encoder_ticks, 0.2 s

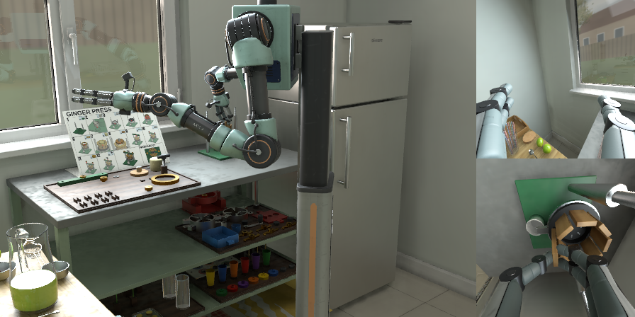R joints 4 60 65 43 -87 21, 351 -717 161, -18 -26 -95, 76 -65 4, 2, tips 0 -11 145, 12 8 146, -12 9 146. L joints -14 8 132 -3 -23 91, 548 249 419, 100 -2 8, -1 -98 -18, 126, tips 0 75 145, 12 -74 147, -12 -74 147. Torso joints 897. Base. Camera -211 1731 650, 20 -95 -26, -98 -20 -1
2098,2736,2793,2537,1062,2289,2,0,-11,145,12,8,146,-12,9,146,1885,2141,3548,2009,1790,3082,126,0,75,145,12,-74,147,-12,-74,147,897,0,0,2048

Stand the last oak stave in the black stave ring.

2121,2717,2773,2507,1057,2282,0,0,9,135,12,-8,138,-12,-7,139,1885,2141,3549,2008,1791,3083,126,0,75,145,12,-74,147,-12,-74,147,897,0,0,2048
